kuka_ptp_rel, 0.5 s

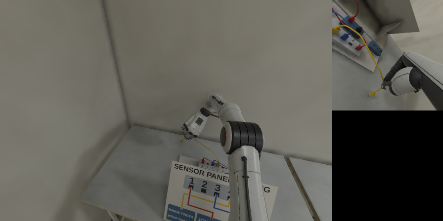R joints -5 52 58 -110 -114 46, 685 189 146, 22 39 -90, -94 31 -10, 0, tips 23 57 178, 25 74 179, 9 64 89, -14 61 80, -31 59 72. Torso joints 532. Base. Camera 29 178 815, 79 19 -58, 24 -97 0

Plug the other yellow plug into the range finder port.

PTP_REL {A1 3.38, A2 0.33, A3 5.95, A4 -3.07, A5 3.02, A6 -1.81}
